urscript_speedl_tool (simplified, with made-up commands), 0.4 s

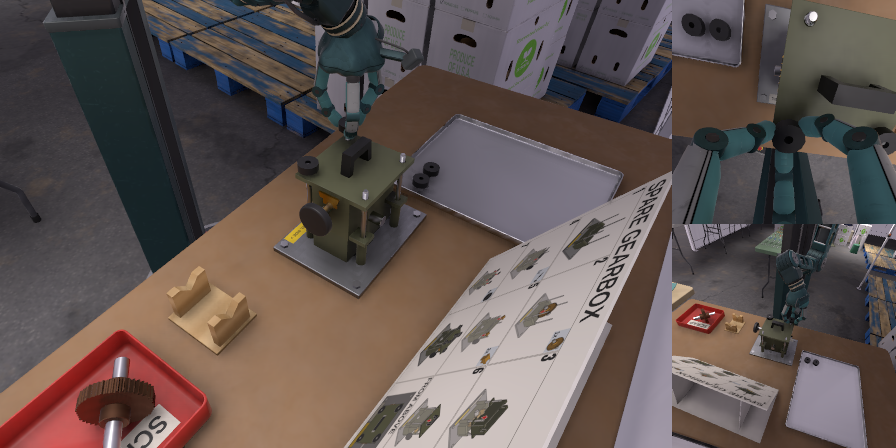R 23 395 628, 0 100 0, -83 0 -56, 23, tips 0 -17 151, 21 12 153, -15 9 151. Base. Camera 571, 1 70 71, 100 -1 0

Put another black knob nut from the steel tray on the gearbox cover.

speedl(in_tool([-0.001, -0.001, 0.011, 0.00, 0.00, 0.00]), a=5)
rq_move(242)
set_thumb([0.000, -0.003, 0.000])
set_index([0.002, 0.000, 0.000])
set_middle([-0.003, 0.005, 0.001])
set_base([0.000, 0.000, 0.000])
